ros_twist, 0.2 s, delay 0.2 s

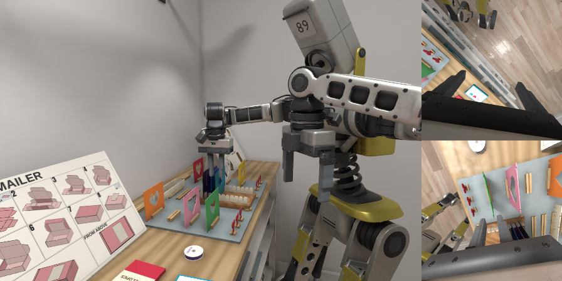R 402 -129 179, -1 0 -100, 81 -59 0, 24. L 320 240 252, 0 0 -100, 0 100 0, 110. Base. Camera 639 680 441, -26 -95 -17, -96 27 -2

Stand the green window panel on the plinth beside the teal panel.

right_twist: {linear: {x: 0.027, y: 0.030, z: -0.129}, angular: {x: -0.01, y: -0.02, z: 0.00}}
right_gripper: {position: 0.024}
left_twist: {linear: {x: 0.000, y: 0.000, z: 0.000}, angular: {x: 0.00, y: 0.00, z: 0.00}}
left_gripper: {position: 0.110}
cmd_vel: {linear: {x: 0.000, y: 0.000}, angular: {z: 0.00}}
